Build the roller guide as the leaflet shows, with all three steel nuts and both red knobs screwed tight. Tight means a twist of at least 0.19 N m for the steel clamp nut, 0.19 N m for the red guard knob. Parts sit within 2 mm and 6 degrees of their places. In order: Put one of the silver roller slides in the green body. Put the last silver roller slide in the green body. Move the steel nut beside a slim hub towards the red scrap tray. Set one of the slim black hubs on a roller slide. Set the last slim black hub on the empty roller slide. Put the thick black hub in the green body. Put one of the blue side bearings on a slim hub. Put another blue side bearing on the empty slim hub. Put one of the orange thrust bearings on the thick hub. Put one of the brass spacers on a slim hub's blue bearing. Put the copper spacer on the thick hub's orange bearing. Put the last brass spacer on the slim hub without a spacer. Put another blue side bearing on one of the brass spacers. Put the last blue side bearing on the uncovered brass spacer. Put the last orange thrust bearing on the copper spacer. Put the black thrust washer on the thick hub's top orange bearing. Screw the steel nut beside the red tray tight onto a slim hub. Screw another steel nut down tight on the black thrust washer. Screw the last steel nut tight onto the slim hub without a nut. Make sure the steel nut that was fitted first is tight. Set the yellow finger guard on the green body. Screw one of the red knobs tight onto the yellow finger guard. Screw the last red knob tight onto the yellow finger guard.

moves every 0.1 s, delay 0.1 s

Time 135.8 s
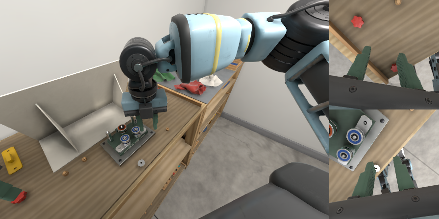C542 R491574309500600500598500519032e570510312 L413574264500600500600500501045e363539208

R519499493
R508500497
hold
R499500500500500500500
R500500500
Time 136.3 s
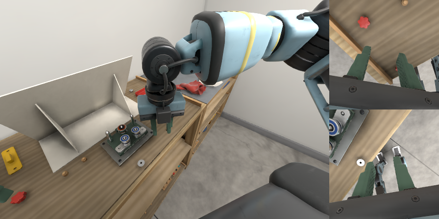C542 R498574306500600500598500519032e574510311 L412574264500600500600500501045e363539208

hold
hold
hold
B500498502
B501495506
B501492510
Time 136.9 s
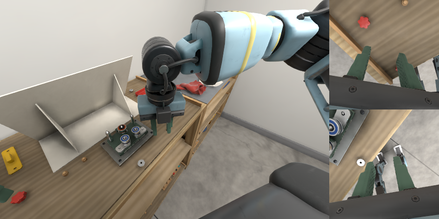C542 R498574306500600500598500519032e575510312 L412574264500600500600500501045e364539208

B502488514
B502485519
B503482523
B503479526
B504476528
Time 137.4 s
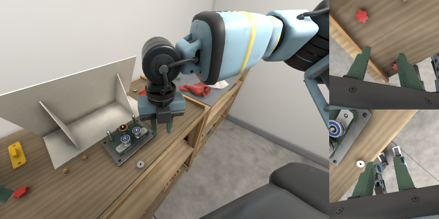C542 R498574306500600500598500519032e575510313 L412574264500600500600500501045e365539207

B505473532
B505471535
B505469539
B506467541
B506465542
